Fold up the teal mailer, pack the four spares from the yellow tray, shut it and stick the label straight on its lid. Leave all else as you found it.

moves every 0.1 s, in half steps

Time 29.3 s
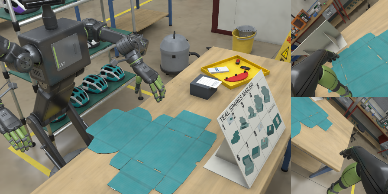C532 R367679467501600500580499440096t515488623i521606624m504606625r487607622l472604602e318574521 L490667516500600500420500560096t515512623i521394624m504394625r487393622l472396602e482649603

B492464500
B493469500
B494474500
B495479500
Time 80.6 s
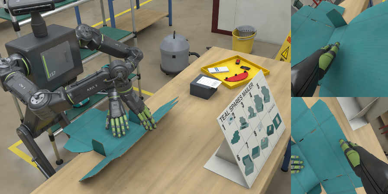C532 R472676491459591508589542482031t556604575i527644597m503654600r483643601l460623585e400644474 L449730543502600493483508598030t556396574i527357598m504346600r482355597l460377585e470682642

R453462532r500503497e481488481 Li500501500m498517517
R454464535502500505500m502499502r500502497e486476485 Li500500499m498518517
R453468536503500510500m502496505e486464485 Li500501500
R451468536504500512500i500500499r500501498e486454486 Li500500501m498518517e505502480
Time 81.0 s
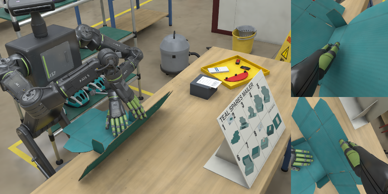C532 R463668498458590508588543482032t556604575i526644597m503657597r482645597l460623585e396638470 L449730543502600492483508598030t556396574i527357597m504345601r482355597l460377585e470682642

R451472536504498514500r500500499e486452491 Li500499500m498518517
R449474537505498517500i501500500m503494507r500499501e486450493 Lm498519517
R449476537506498519500i501500501m504494508r500499501e488446498
R451478538505498523500i501499501m504493509e495446507
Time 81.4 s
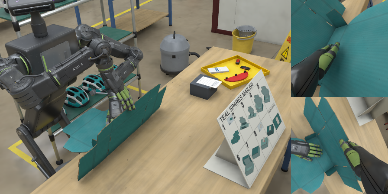C532 R451659507450586510584551483032t556604575i526644597m503658596r482645597l460623585e392627468 L449730543502600492483508598030t556396574i527356597m504346601r482355598l460377585e470682642

R460484528505500521500i501500500m504492509r500499501e499460508 Lm498519517
R480498514i501501499m504492510r500500501e502484505
R493506502i501500500m503492509
R498510499503498510500i500501499m503491510
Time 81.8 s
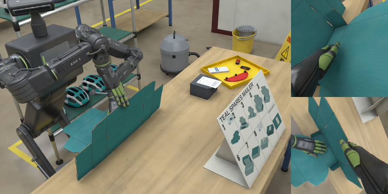C532 R447657509446584511582555483031t556604575i528643598m505656599r482645597l460623585e390621468 L449730543502600492483508598030t556396574i527356597m504346601r482355598l460377585e470682642

Ri500499500m503490511
R497510501i499501498r500500499 Lm498520517
R498510499m502491510r500500499 L502520505
R501512496 L508520503 B498500500
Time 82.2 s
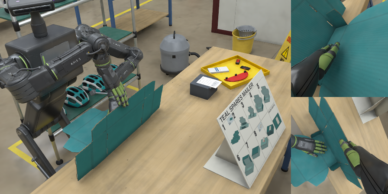C532 R447657509447584511582555483029t556604575i528642598m505654602r482645597l460623585e391621468 L449730543502600492483508598030t556396574i527356597m504346601r482355598l460377585e470682642

R506512494 L511520500 B495500500
R510510491i499503497 L516522497m498519517 B492500500
R512510489m503492508r500500501 L519522494m498519517 B490500500
R515510486 L522522493 B488500500
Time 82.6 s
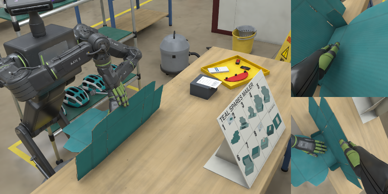C532 R447657509446584511582555483029t556604575i527642599m504653602r482646597l460623585e389621471 L449730543502600492483508598030t556396574i527356597m505347602r482355598l460377585e468682643

R519512483m503492508 L523520489 B487500500
R521512482i499503496m503492508 L526520488 B486500500
R521512482i499504496r500501499 L528522487 B485500500
R521512482 L527522488m497519517 B485500500
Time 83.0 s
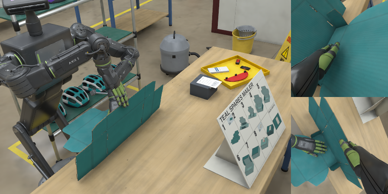C532 R447657509446584511582555483029t556604575i527642598m504653602r482646597l460623585e387621476 L449730543502600492483508598030t556396574i527356597m505347602r482355598l460377585e465681644

R521512482i499504496r500501498 L526522488 B486500500
R521512482 L526522488 B486500500
R521512484i499504495 L522522491 B488500500
R517510487i499504494r500501498 L520522492 B490500500
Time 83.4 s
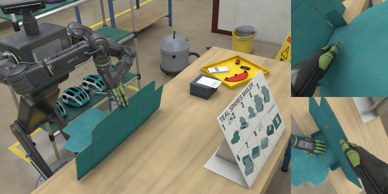C532 R447657509446583511582555483029t556604575i527642599m504654601r482644599l460623585e385621482 L449730543502600492483508598030t556396574i527356597m504347602r482355598l460377585e461680644

R513512488 L517522493m497519517 B492501500
R510512491r500500499 L513522498 B494501500
R506510494i498505493r500501498 L510522501 B496500500
Ri499506492m503492509r500502497
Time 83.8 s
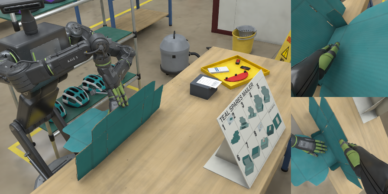C532 R447657509446583511582555483029t556604575i527641600m504653602r482643601l460623585e384621485 L449730543502600492483508598030t556396574i527356597m505347602r482355598l460377585e459680645

Rm503492509r500503496
Ri499506491r500503495
Ri498506491r500503495 Lm497519516
Ri499506490m503491509r500503495
Ri499506489r500503495
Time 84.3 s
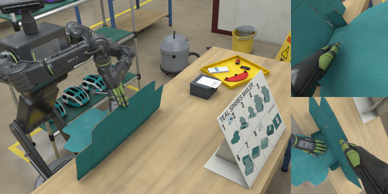C532 R447657509446583510582555483029t556604575i527642600m504654602r482643600l460623585e384621485 L449730543502600492483508598030t556396574i527356597m505347603r482355598l460377585e459680645

Ri499507489r500500499
Ri499507488r500501499 Lm496518515
Ri499508487r500503497 Lm496517515
Ri499509486r500502497
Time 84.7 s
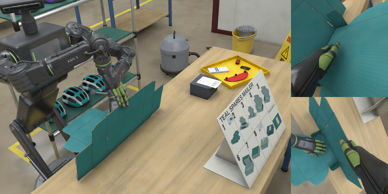C532 R447657509446583510582555484029t556604575i527642596m504654601r482644599l460623585e384621485 L449730542502600492483508598030t556396574i527356597m505347602r482355598l460377585e459680645

R500500500500500500500i499510486m504491509 L500504500504500501500m496518516
R499502504501500504500i498507492 L501516504511498504500m496517516
R496506505503500510500i499506493m504491510 L501530509521496505500m498514512
R495506507i499506494 L500530511521496505500
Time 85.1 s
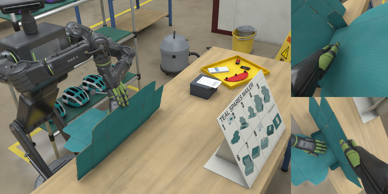C532 R447656509445583510581556483030t556604575i526644593m504654601r482643600l460623585e384621485 L449729542502600491484509598029t556396574i527356597m503349605r482355598l460377585e459680645

Ri500506495r500502497 Lm498515513
Rr500503496 Lm499515514
Ri500506494m504490510 L502526505
R506518502503498510500i501506492r501503495
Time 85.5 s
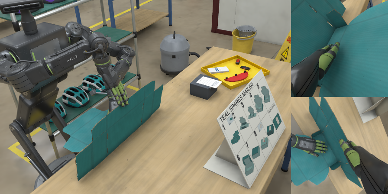C532 R447656510446583511582555483031t556604575i526644596m504654601r482643600l460623585e384621485 L449730543502600492483508598030t556396574i527356597m503347602r482355598l460377585e459680645

R514534509504498514500i501505494r501503495
R518548515504498518500r501503495 Lm500516514
R517560519506496519500m507489512r501503494
R514566520506494519500i504505494m508488512r502503494
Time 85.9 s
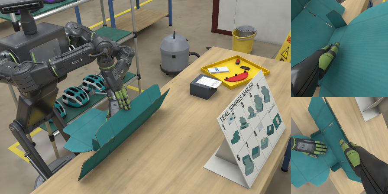C532 R449662511443581512579558481031t556604575i522643598m500656599r482645598l460623585e387624488 L448730542503600492483508598030t556396574i527356597m502347602r482355598l460377585e459680645

R512558515505494515500i505506492r501504493 Lm501516515
R504556512i505507491m509487514r500504492 Lm502516515
R497552514506492506500i506509488m510485516r499502496
R491544518506492500500i507509487m512483518r499501499
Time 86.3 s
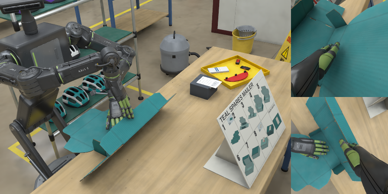C532 R451672512440579511577561480030t556604575i524640602m497658595r483647595l460623585e389629489 L449730542502600492483508598030t556396574i527356597m503346601r482355598l460377585e459680645

R483530519505494493500i507510486m513482519 Lm502517516
R474518518503496486500i503503495m512486512e466510465
R469512516502496484500i499498502m508489508e462504463
R470510513501496485500i497497504m506494504
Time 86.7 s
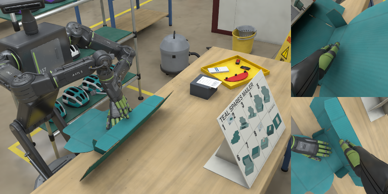C532 R447677516449586510584552482024t556604575i529645595m510641613r482647595l460623585e382631482 L449730543502600492483508598031t556396574i527356597m505346600r483355598l460377585e459680645

Lm500518517
R495504502502500501500i499499500m502500500
R500504500i500499500m501502499
Rm499504498 Lm501518517
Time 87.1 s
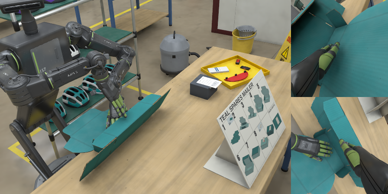C532 R444677517452587509586548482021t556604575i527640601m512640614r482647595l460623585e380632480 L449730543502600492483508598031t556396574i527356597m504346601r482355598l460377585e459680645

R498496499i500503496m498505496 Lm501519518
R492478504501496503500m498506495
R497462501m497506495
R517456489m498505495
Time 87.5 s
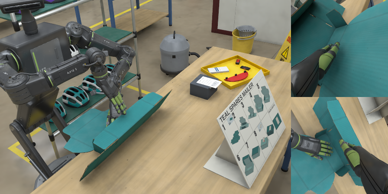C532 R444673518452587509586549483025t556604575i526640601m509648608r482647595l460623585e380630480 L449730543502600492483508598030t556396574i527356597m504346601r482355598l460377585e459680645

R540456472m497504496 Lm501518517
R561458454m497503496
R573464445m497505494 Lm501518517
R569478448 Lm501517516
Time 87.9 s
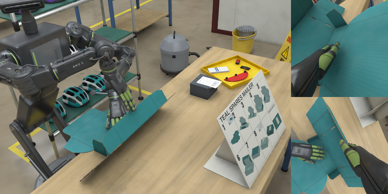C532 R454665511451587509585550484027t556604575i526640601m505652604r482647595l460623585e388625488 L449730543502600492483508598031t556396574i527356597m504346601r482355598l460377585e459680645

R564484451m499502498
R546490461m500499501
R519496481 Lm501518516
hold
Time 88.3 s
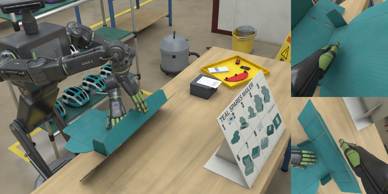C532 R466662502451586509585550484028t556604575i526640601m504653602r482647595l460623585e396623499 L449730543502600492483508598031t556396574i527356597m505346601r482355598l460377585e459680645

Lm500519516
Lm500520517
hold
R501502498503502499500 Lm501521518
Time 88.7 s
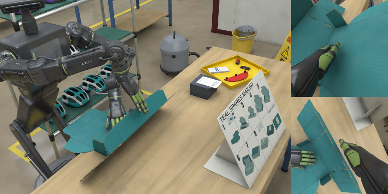C532 R466662502451587509585550484028t556604575i526640601m504653602r482647595l460623585e395623499 L449730542502600492483508598030t556396574i527356597m504346601r482355598l460377585e459680645

R511516504508514501500
R522532510514526503500 Lm501521518
R526540516516530503500
R525546513516530503500 Lm501521519
